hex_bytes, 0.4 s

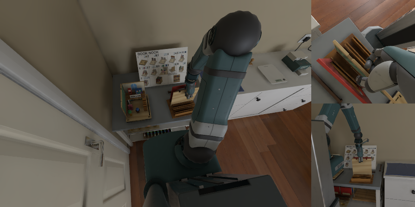R 210 692 511, -18 80 58, 23 60 -76, 11, tips 17 49 121, 23 74 99, 4 76 105. Base. Head -10 61. Camera 1652, 0 87 49, 100 0 0

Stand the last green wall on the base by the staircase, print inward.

7FC82786D800800800E2A800800800800800800800800800800800800800800
